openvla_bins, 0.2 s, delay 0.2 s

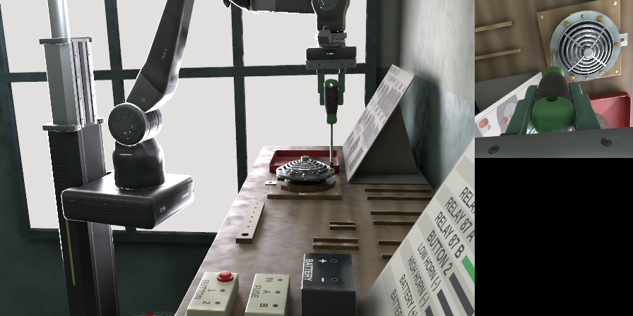R 219 -136 1231, 4 97 23, -97 -1 25, 31. Base. Camera 378, -4 -97 -23

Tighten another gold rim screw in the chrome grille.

129 129 127 131 210 148 50 128 128 128
